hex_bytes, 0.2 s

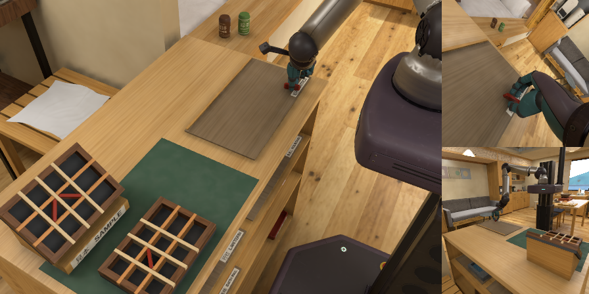R 224 785 1006, 0 100 0, 24 0 97, 16, tips 15 32 124, 24 63 125, 6 63 125, -10 41 66, -21 39 59. Base. Camera 810, 0 73 69, 100 0 0

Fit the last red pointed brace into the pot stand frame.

800800800800800800D5C80380F7FF800800800800800800800800800800800800800800800
